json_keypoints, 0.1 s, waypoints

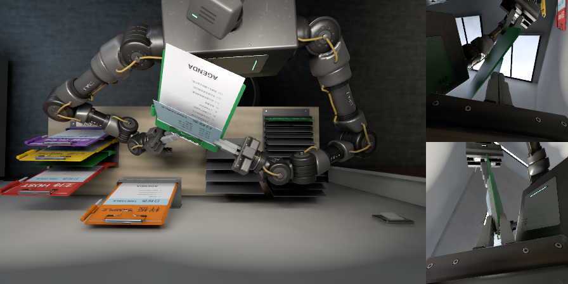R 325 -182 1191, -9 77 63, -72 38 -58, 12. L 361 -48 1257, -48 -87 6, 85 -45 27, 0. Base. Camera 390 -56 2106, -4 -1 -100, 6 100 -1
{"right": {"points": [335.3, -275.3, 1115.8, 336.2, -188.5, 1200.2, 313.3, -176.3, 1181.9]}, "left": {"points": [419.0, 56.5, 1249.5, 369.6, -52.8, 1259.8, 352.5, -43.8, 1254.5]}, "base": [0.0, 0.0, 0.000]}

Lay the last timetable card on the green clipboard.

{"right": {"points": [335.2, -275.0, 1116.7, 331.9, -185.7, 1197.5, 317.3, -178.0, 1185.8]}, "left": {"points": [418.9, 57.0, 1249.3, 373.1, -54.2, 1260.9, 349.2, -41.6, 1253.4]}, "base": [-0.2, 0.0, -0.001]}
